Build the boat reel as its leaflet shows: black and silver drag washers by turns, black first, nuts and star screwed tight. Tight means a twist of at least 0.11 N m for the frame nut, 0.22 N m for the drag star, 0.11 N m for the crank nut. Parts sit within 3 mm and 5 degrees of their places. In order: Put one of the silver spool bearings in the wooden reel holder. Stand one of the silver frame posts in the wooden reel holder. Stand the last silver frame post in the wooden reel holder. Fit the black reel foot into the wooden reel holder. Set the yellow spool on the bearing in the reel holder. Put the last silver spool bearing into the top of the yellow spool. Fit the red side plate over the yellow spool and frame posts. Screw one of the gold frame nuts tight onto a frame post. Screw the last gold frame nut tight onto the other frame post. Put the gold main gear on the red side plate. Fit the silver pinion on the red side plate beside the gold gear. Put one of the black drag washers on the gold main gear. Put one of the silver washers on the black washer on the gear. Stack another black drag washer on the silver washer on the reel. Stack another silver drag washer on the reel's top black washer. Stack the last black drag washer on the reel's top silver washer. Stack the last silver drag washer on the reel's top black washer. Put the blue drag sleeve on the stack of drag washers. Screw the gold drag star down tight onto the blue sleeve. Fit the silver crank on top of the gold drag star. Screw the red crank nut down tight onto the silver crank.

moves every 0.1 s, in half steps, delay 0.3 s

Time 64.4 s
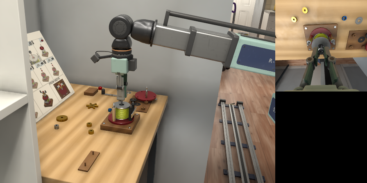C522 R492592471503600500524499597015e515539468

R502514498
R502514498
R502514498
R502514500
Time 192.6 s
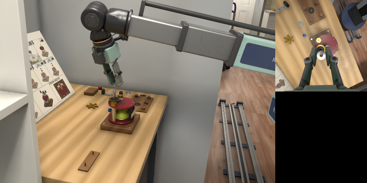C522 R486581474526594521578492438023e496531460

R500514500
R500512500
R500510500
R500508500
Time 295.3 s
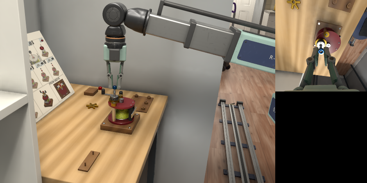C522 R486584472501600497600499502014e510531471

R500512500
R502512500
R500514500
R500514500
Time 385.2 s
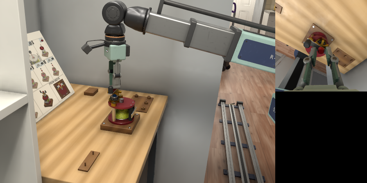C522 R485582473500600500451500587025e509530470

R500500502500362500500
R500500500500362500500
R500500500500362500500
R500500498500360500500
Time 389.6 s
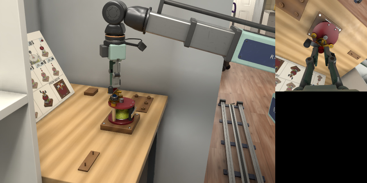C522 R485582473500600499524499403016e509530470

hold
R500500500
hold
hold
hold
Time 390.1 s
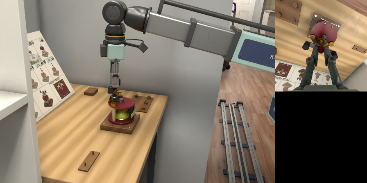C522 R485582473500600499518499402016e509530470

R500500500500500500515
R500500500500500500509
hold
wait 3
R500500500500496500500
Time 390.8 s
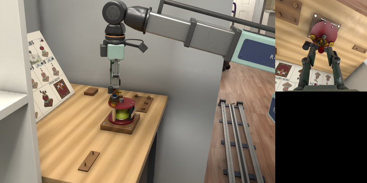C522 R485582473500600499518499402028e510530470

R498502500500464500500
R498502502500422500500
R498502502500390500500
R500502500500376500500
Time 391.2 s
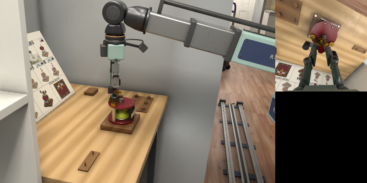C522 R485582473500600499520499402025e510530470

R500502498500374500500
R500500498500372500500
R500500500500372500500
R500500500500374500500
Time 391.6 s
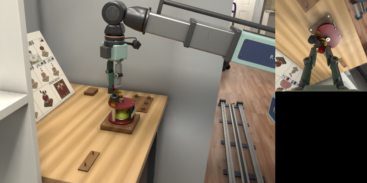C522 R485582473500600499575499434025e509530470

R500500500500406500500
R500500500500450500486
hold
hold
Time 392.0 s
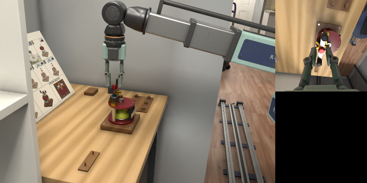C522 R485582472500600500600500505025e509530470

hold
hold
R498502500
R498502500500502502494
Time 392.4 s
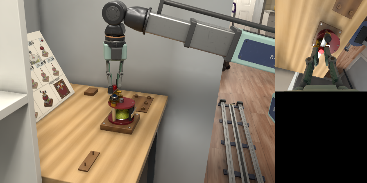C522 R486582473501600500598499518017e509530470

R498502500500534502500
R498502500500578500500
R498502500500612500500
R498502500500624500500
R498502500500594502500
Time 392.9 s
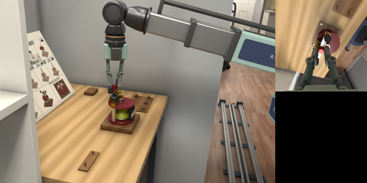C522 R486582473500600500599500513016e510530470

R498502500500552500500
R500502500500520500500
hold
hold
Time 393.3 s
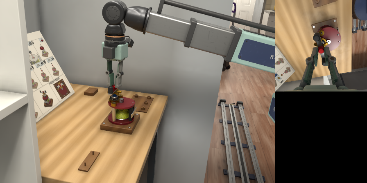C522 R485582472500600500587500451016e509530470

R500502502500502500515
R500502502500500500509
hold
R500502500
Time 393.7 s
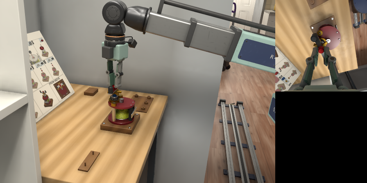C522 R485582472500600499583500444016e509530470

hold
hold
R500500500500500500535
R502486500
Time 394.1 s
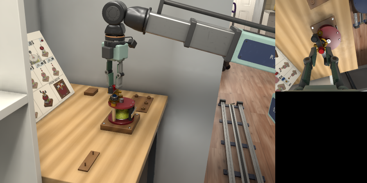C522 R485582472500600499583500444025e509530470

R506468499
R527448499
R551436497
R570434494
R577436491
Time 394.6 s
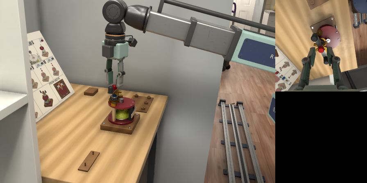C522 R485580472500600499583500444040e510528470

R566450491
R550464492
R529480495
hold
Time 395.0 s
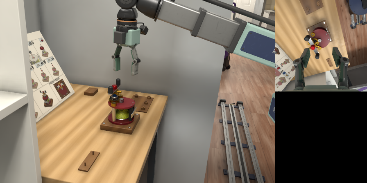C522 R496568471500600500583500444060e520518469

hold
hold
R483510503500490500470
R467520504500476500500
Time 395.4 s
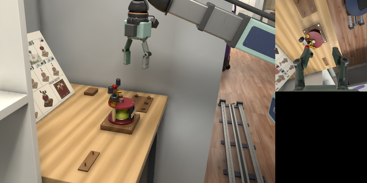C522 R503564470500600500583500444060e526515468

R446536507500456500500
R434548509500444500500
R432552508500440500500
R436548507500444500500
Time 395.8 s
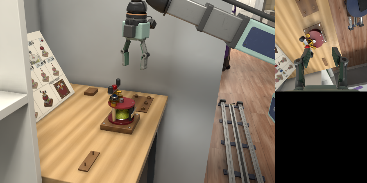C522 R500565471500600500586500448051e524516468

R453540504500458500500
R469532503500474502500
R486520502500488502500
hold
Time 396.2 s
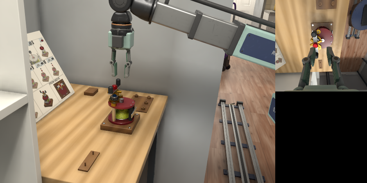C522 R489574472501600499598499480030e513523469

hold
hold
R500508498
R503516496
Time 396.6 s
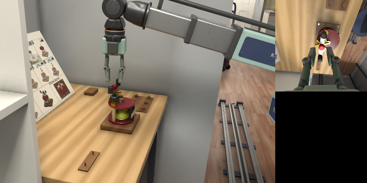C522 R485578473500600499600500492030e509526470

R503522496
R502524498
R502518500
R502512500
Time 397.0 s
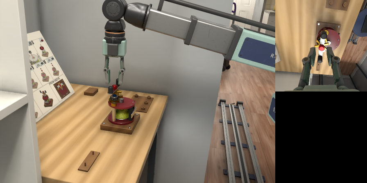C522 R485580472500600499600500492030e509527470

R500506500
hold
hold
R500500500500500500470
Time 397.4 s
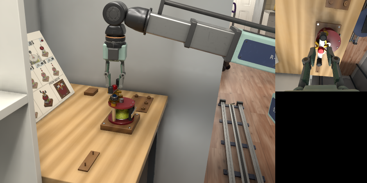C522 R486583472500600499600500492030e510530469

hold
hold
hold
hold
hold
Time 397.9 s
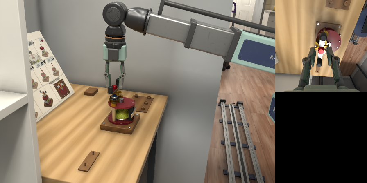C522 R485583472500600499600500492027e510530469

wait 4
R500500500500512500500
R500500502500522500500
R500500502500532500500
R500500500500494500500
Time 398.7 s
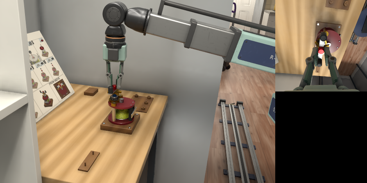C522 R485583472500600499600500492017e510530469

hold
hold
hold
hold
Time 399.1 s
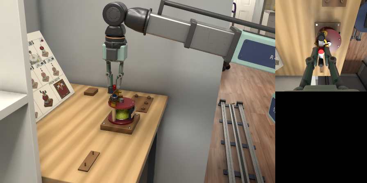C522 R485583472500600499598500482017e510530470

R500500500500514500500
R500500500500526500500
R500500500500538500500
R500500500500538500500
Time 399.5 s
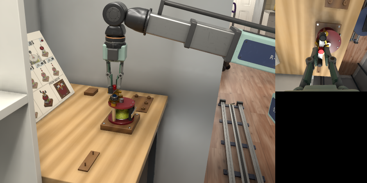C522 R485583472500600499599500489017e510530469

R500500500500528500500
R500500500500516500500
hold
hold
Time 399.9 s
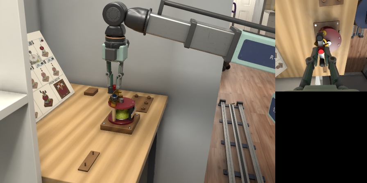C522 R485583472500600499595500470017e510530469

hold
R500500500500502500514
R500496500500502500540
R500480500500502500540
R504458501500502500536
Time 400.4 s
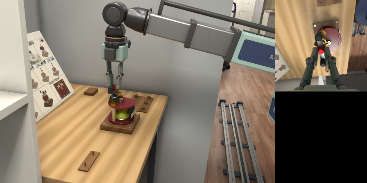C522 R485583472500600499594500466017e510530469

R523436498
R548424494
R568424492
R577430489
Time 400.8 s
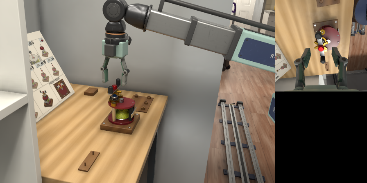C522 R486578472500600500594500465057e510528469

R567446489
R552462493
R529480495
R513490498
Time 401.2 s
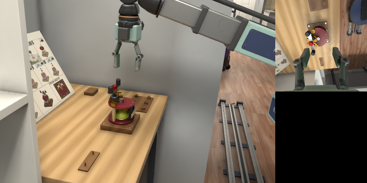C522 R499564470499600500594500465060e522515468

hold
hold
hold
hold
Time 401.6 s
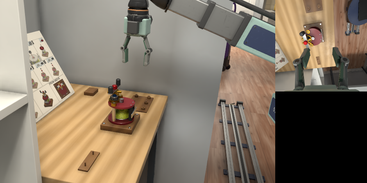C522 R502561470500600500594500465060e526513467

hold
hold
hold
hold
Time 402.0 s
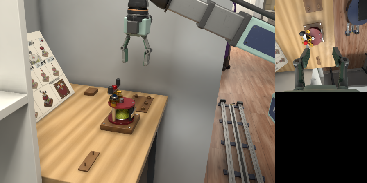C522 R502561470500600499594500465060e526513467

hold
hold
hold
hold
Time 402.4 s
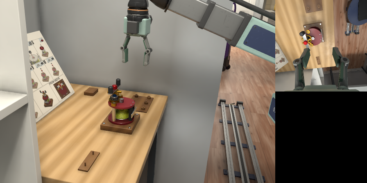C522 R502561470500600499594500465060e526513467

done
